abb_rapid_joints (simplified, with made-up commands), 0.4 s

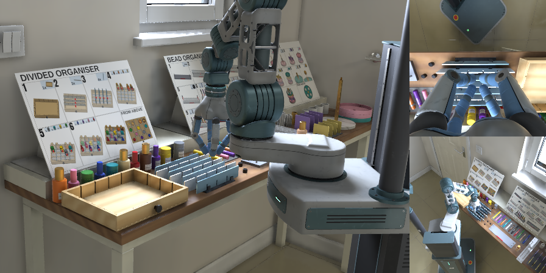R joints 14 57 -7 147 0 41 -71, 288 -245 111, 0 0 -100, 100 -2 0, 17, tips 0 -18 158, 18 0 158, 0 18 158, -18 0 158. Torso joints 590. Base. Camera 512 1222 589, -13 -95 -29, -99 12 5
MoveAbsJ [14.4,57.5,-7.5,146.7,-0.1,41.1,-70.8], v10, fine, tool0;
g_MoveTo 17.0;
Set_thumb [0.0,-18.2,157.5];
Set_index [18.1,0.0,157.6];
Set_middle [0.0,17.8,157.5];
Set_ring [-17.9,0.0,157.6];
Set_torso [589.6];
Set_base [0.0,0.0,0.0];

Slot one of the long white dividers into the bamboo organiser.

MoveAbsJ [13.8,58.2,-6.6,146.8,0.0,39.9,-71.5], v20, fine, tool0;
g_MoveTo 16.9;
Set_thumb [0.0,-17.9,158.1];
Set_index [18.4,0.0,157.7];
Set_middle [0.0,18.2,157.7];
Set_ring [-18.2,0.0,157.7];
Set_base [0.1,0.0,0.0];
